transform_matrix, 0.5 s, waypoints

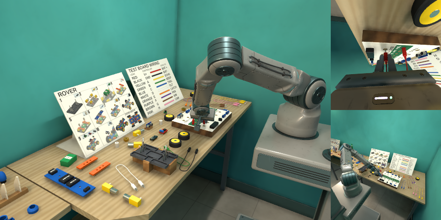R 464 -102 69, 15 -72 -68, 98 21 -1, 10. Base. Camera 75 1042 609, 44 -82 -38, -88 -48 2
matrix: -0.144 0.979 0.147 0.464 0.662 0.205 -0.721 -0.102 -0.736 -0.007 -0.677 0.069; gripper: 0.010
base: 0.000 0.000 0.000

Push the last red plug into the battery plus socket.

matrix: -0.144 0.979 0.147 0.465 0.661 0.205 -0.721 -0.101 -0.736 -0.007 -0.677 0.062; gripper: 0.000
